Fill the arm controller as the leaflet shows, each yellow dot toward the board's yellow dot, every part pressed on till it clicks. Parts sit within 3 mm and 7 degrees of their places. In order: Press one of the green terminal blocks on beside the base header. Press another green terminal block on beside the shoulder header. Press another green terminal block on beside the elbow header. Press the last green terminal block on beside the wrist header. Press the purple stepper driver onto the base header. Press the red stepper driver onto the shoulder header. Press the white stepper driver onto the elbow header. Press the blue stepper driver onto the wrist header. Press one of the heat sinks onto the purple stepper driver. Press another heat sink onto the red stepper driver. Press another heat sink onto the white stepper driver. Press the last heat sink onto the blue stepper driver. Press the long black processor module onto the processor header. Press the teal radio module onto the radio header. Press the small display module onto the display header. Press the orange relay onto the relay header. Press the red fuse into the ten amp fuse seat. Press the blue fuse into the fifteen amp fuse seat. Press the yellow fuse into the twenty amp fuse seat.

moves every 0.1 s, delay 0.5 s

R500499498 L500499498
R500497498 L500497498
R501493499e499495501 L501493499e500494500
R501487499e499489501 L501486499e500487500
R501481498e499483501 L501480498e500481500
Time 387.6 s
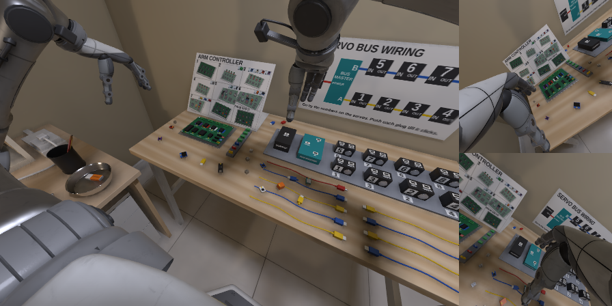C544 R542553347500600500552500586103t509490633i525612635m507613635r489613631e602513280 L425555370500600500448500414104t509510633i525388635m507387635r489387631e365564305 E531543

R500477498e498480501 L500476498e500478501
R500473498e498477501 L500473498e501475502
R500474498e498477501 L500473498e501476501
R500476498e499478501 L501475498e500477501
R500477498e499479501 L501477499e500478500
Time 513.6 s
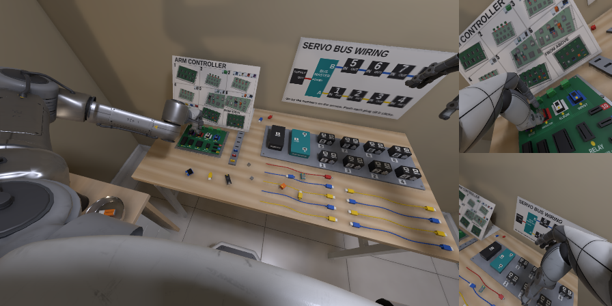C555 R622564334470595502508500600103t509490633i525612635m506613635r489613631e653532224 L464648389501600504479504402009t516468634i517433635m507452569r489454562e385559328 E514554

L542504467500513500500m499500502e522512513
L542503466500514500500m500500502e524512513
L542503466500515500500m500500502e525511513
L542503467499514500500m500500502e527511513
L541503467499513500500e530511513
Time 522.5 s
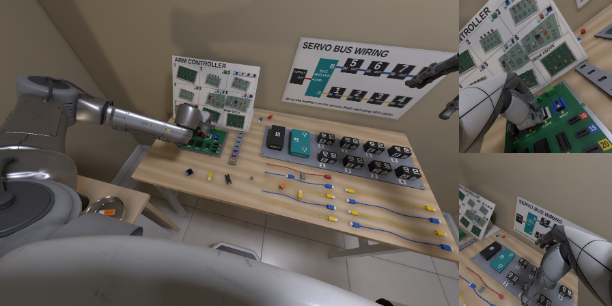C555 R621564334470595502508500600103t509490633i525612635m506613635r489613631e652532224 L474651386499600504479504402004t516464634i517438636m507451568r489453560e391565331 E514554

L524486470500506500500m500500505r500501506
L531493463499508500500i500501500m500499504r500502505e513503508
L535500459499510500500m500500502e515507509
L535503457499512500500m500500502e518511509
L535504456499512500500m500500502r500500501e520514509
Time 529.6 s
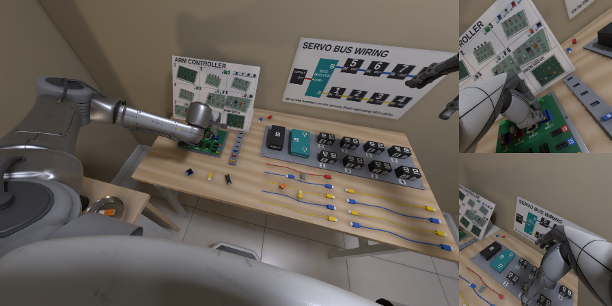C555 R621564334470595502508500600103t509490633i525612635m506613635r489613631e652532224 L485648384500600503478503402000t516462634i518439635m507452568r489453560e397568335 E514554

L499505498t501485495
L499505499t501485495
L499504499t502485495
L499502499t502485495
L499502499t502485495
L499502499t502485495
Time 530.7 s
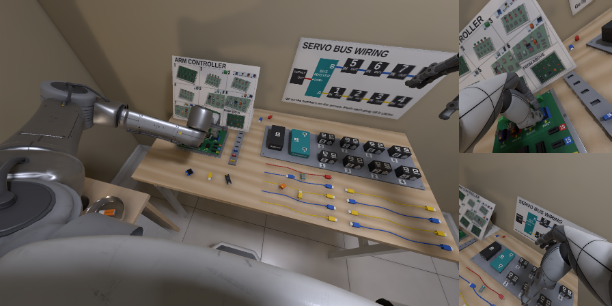C555 R621564334470595502508500600103t509490633i525612635m506613635r489613631e652532224 L484651383500600504482504402000t517462634i518439635m507452568r489453560e397571334 E514554

Lt500500499i500501500
Lt500501500i500499500
hold
Lt500501500i500499500
L499498498t500499500i500501500
L500490497t500503500i500498500
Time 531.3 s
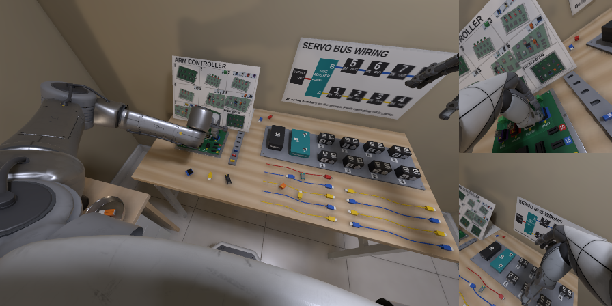C555 R621564334470595502508500600103t509490633i525612635m506613635r489613631e652532224 L484651383500600504482504402001t517462634i518438636m507452568r489453560e397571334 E514554

L501482494t499506500i499493499m500501503r500501503
L503480487500504500500t499508500i499490499m500503505r500503506
L504484479500509500500i498493500m500501507r500503507
L505491471500514500500m500500507r500502507
L506496466500517500500m500500504e492494496
L507500466500519500500i500501500m500500502r500500503
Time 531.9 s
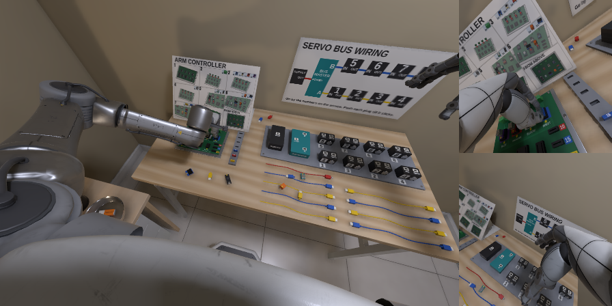C555 R621564334470595502508500600103t509490633i525612635m506613635r489613631e652532224 L484649382500600504482504402005t516464634i518435636m507452568r489453560e397570334 E514554

L507502468499520500500m499500502
L507503470499521500500m499500502
L506503471499521500500m500500502
L507503471499521500500m500499502
L507503471499520500500
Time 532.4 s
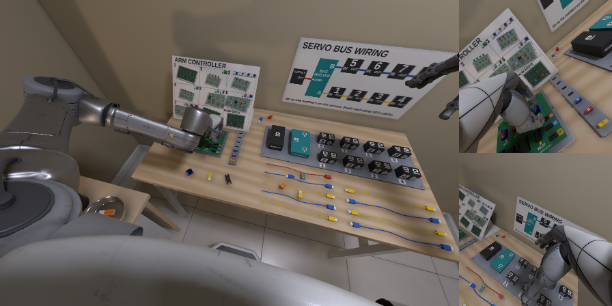C555 R621564334470595502508500600103t509490633i525612635m506613635r489613631e653532224 L487643370501600505463505407015t515471634i516426636m507454577r489457570e393566333 E514554

L507503471499520500500e498495500
L506502470499521499500e500492501
L506501469499521499500
L507502466499520500500
L507502465499518500500
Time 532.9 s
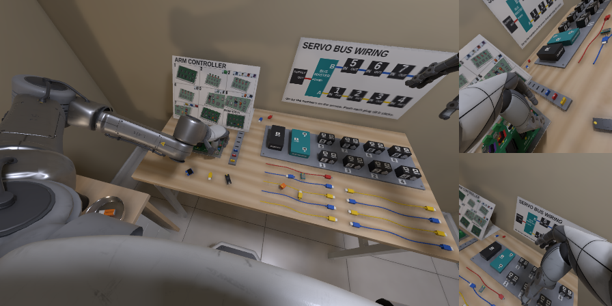C555 R622564334470595502508500600103t509490633i525612635m506613635r489613631e653532224 L491645355501600504432504427015t515471634i516427636m507453580r489457571e389565330 E514554

L507502466499516500500
L505502471499511500500
L504501478499507500500
L501501487
hold
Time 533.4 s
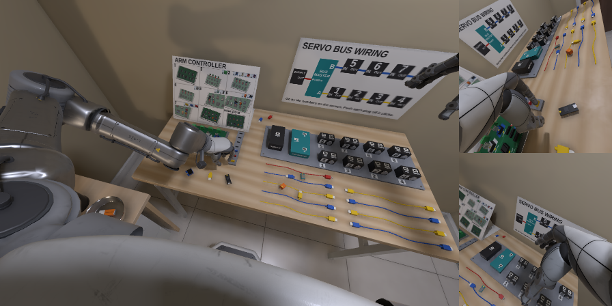C555 R622564334470595502508500600103t509490633i525612635m506613635r489613631e653532224 L495646339502600503410503456015t515471634i516427636m507453580r489457571e389563331 E514554

hold
hold
hold
hold
hold
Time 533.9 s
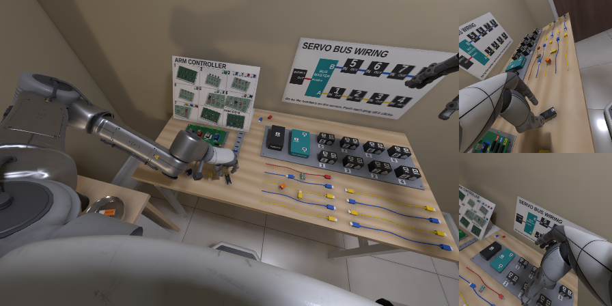C555 R622564334470595502508500600103t509490633i525612635m506613635r489613631e652532224 L497647328502600501405503469015t515471634i516427636m507453580r489457571e391564332 E514554

L500503499
L501510498501501499500
L502517497
L502521497
L501520498
L500517499
L499511500t501496500i500505500
L499506499t501495500i500506500
